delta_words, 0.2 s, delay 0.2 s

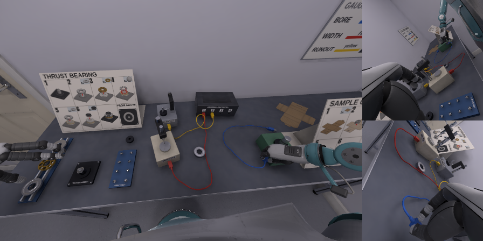R 345 467 205, 7 97 23, -90 -3 43, 2, tips 17 34 124, 16 59 125, 6 45 62. L -373 320 118, 30 94 17, -82 34 -45, 96, tips 15 12 123, 21 -106 124, 4 -106 125. Base. Camera 538, 0 75 66, 100 0 0

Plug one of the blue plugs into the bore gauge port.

R right 23 down 9 near 32 ccw 18 close 2t502527489i505473487m500500500 L right 0 B500500500
